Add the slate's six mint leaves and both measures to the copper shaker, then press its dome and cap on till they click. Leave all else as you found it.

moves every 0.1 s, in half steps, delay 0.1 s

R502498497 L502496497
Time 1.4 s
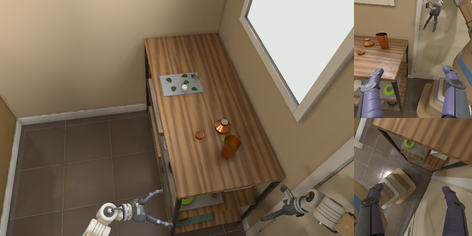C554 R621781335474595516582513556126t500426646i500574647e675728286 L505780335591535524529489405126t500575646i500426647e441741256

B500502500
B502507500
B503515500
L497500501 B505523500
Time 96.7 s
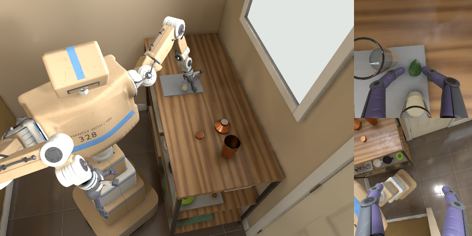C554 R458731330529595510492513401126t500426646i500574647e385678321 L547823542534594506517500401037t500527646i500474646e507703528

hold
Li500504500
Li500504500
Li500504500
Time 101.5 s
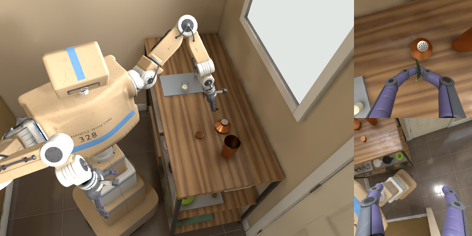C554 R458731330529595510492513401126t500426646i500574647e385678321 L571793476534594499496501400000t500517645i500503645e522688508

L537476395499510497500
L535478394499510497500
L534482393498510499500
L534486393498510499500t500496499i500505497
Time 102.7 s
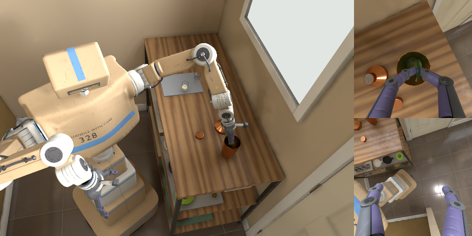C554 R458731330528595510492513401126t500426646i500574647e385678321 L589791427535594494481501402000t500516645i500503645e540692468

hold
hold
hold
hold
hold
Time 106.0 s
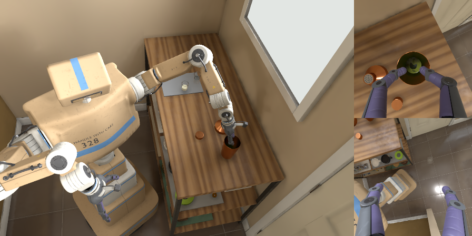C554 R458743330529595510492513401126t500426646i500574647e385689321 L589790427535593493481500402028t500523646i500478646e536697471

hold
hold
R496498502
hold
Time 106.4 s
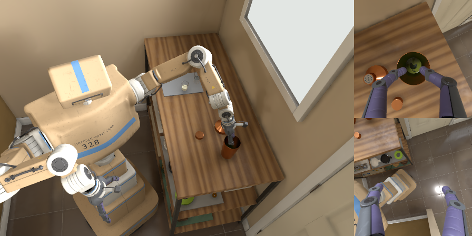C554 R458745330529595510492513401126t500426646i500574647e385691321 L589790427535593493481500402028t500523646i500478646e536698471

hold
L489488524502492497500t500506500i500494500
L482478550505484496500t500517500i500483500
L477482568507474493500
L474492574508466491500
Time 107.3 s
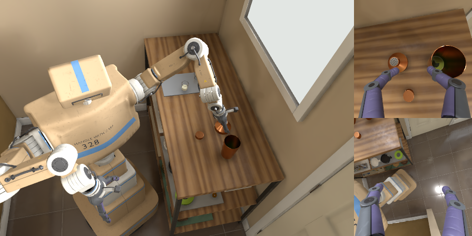C554 R458745330528595510492513401126t500426646i500574647e385691321 L582789450543589514516508402061t500539646i500461646e532695479

L465508573511462490500
L462510573511462490500
L460508572511462490500
L460510572511462490500
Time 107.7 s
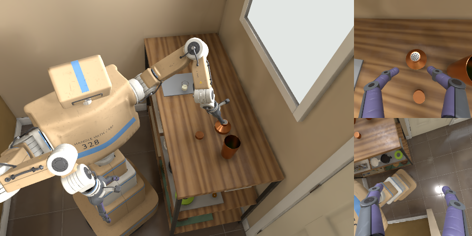C554 R458745330528595510492513401126t500426646i500574647e385691321 L574791465542585532542513410061t500539646i500461646e532695480

L460510569509464489500
L458512568509464489500
L456512567511462490500e510504470
L455512569511462490500e511508469
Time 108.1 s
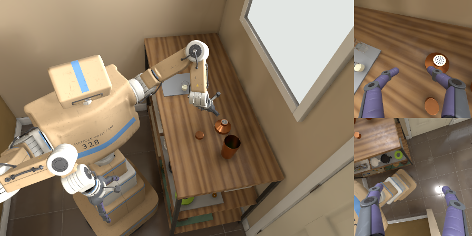C554 R458745330529595510492513401126t500426646i500574647e385691321 L566794480538579548565514425061t500539646i500461646e533696479

L455512566509462489500
L455512566509462489500e514514475
L452514567511462490500e514512468
L453514565510464492500e514518475
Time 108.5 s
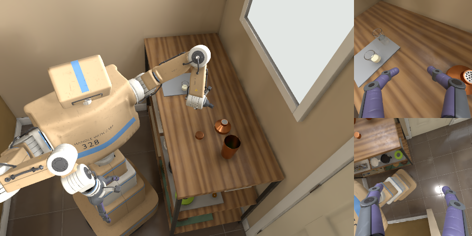C554 R458745330529595510492513401126t500426646i500574647e385691321 L557797495529572563584513447061t500539646i500461646e536698474

L451514564508462491500e516526494
L451514564509462489500
L451514564509464489500
L450516563509462489500
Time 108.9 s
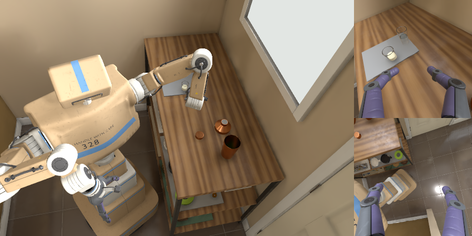C554 R458745330529595510492513401126t500426646i500574647e385691321 L548800507517567572595510469061t500539646i500461646e539703472

L450518563509462489500e514530500
L451518561508464491500e512528496
L458516556508468491500
L468516546506474494500
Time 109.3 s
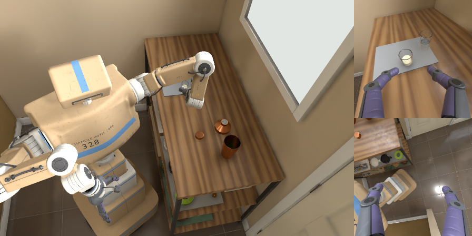C554 R458745330529595510492513401126t500426646i500574647e385691321 L536805521500561580600503499061t500539646i500461646e542710474

L480510530502486497500
L491502511501496498500
hold
hold
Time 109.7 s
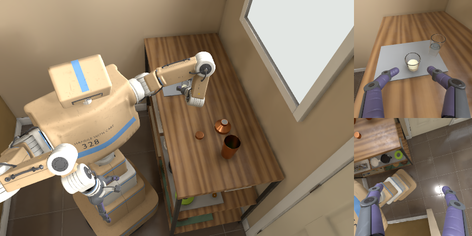C554 R458745331529595510492513401126t500426646i500574647e385691321 L533807527494559581600500508061t500539646i500461646e543713477

hold
hold
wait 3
L498498499
hold
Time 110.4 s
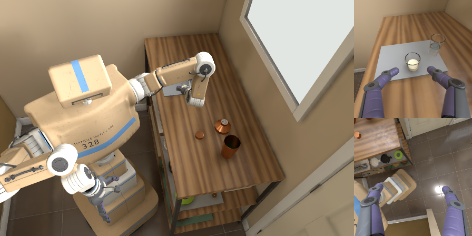C554 R458745330529595510492513401126t500426646i500574647e385691321 L533807526494559581600500508061t500539646i500461646e543713477

hold
hold
L495510516
L493524529
L493534541
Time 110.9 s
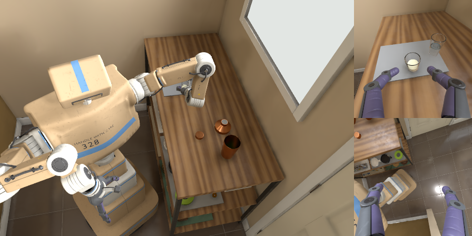C554 R458745330529595510492513401126t500426646i500574647e385691321 L533808527494559581600500508061t500539646i500461646e543714478

L493534543
L493528536
L494520527
L495508516
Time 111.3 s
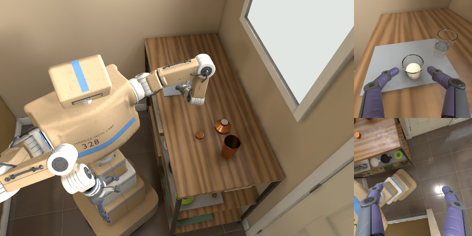C554 R458745331529595510492513401126t500426646i500574647e385691321 L532816536493559581600501508061t500539646i500461646e544722484

hold
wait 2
Lt500495500i500505500
hold
Lt500495500i500505500
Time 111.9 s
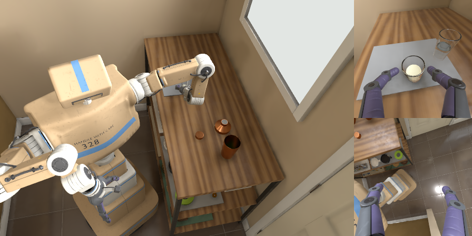C554 R458745330529595510492513401126t500426646i500574647e385691321 L532817538494559581600500507061t500539646i500461646e544723485

Lt500495500i500505500
Lt500495500i500505500
Lt500495500i500505500
Lt500495500i500505500
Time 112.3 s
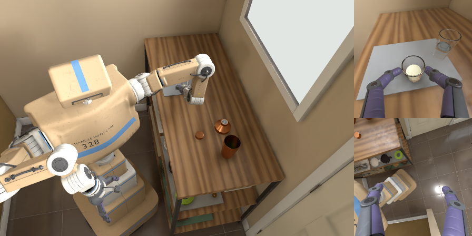C554 R458745330529595510492513401126t500426646i500574647e385691321 L532817538494559581600500507047t500532646i500468646e544723485

Lt500495500i500505500
Lt500501500i500505500
Lt500502500i500501500
Lt500493498i500508498
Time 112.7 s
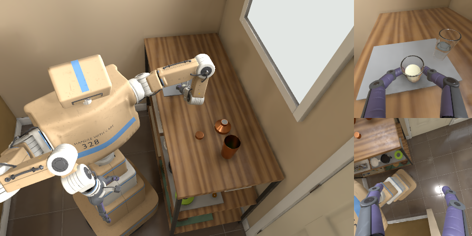C554 R458745330529595510492513401126t500426646i500574647e385691321 L532817538494559581600500507038t500528646i500473647e544723485

Lt500486497i500517495
Lt500482494i500524491
Lt500484495
Lt500483495i500525491
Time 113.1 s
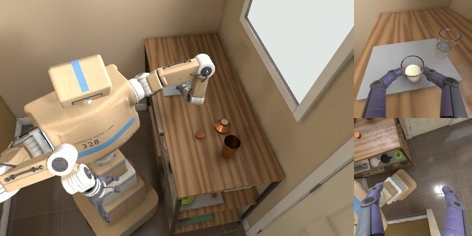C554 R458745330529595510492513401126t500426646i500574647e385691321 L532817538494559581600500507034t500526646i500475646e544723485

L503490495
L514476485
L531466470498506499500
L544460455496516499500
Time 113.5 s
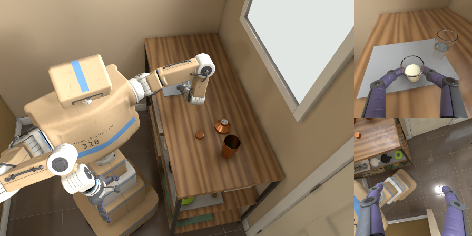C554 R458745331528595510492513401126t500426646i500574647e385691321 L534815536494559581600500507034t500525646i500475646e544721484

L553458444493526500500
L555460438491534499500
L553462434491536499500e485452461
L552464431491538499500
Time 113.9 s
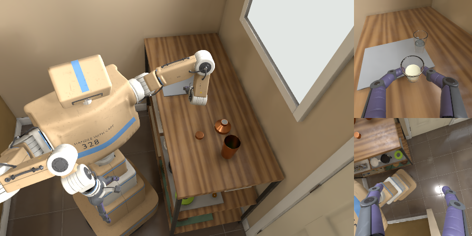C554 R458745330528595510492513401126t500426646i500574647e385691321 L545808525507563578600500491034t500525646i500475646e542711478

L547466431491536499500e482462488
L549464429491538499500e481468507
L546466430491538499500
L542468427491538499500
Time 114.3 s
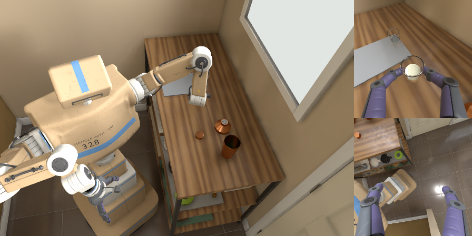C554 R458745330528595510492513401126t500426646i500574647e385691321 L557801510528567569593498464034t500525646i500475646e538702475

L540468424491536499500
L540466421491538499500e481476511
L534468422491538499500e485486526
L532468421491538499500e485488523
